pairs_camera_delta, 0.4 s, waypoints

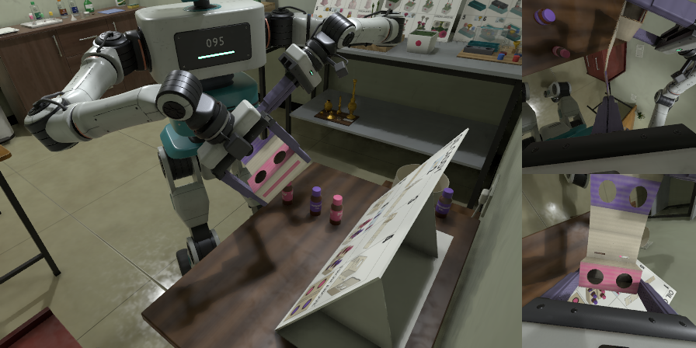R 42 8 680, 66 51 56, 69 -71 -17, 111. L -4 -141 815, -69 70 17, -43 -20 -88, 1. Camera 582, -5 -82 -58

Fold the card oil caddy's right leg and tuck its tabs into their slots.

R: position x=+1 y=-5 z=+4 rotation rx=-2.8 ry=+2.1 rz=+0.0 grip=-10 | L: position x=-9 y=-7 z=-22 rotation rx=+17.7 ry=-18.8 rz=-4.8 grip=-1
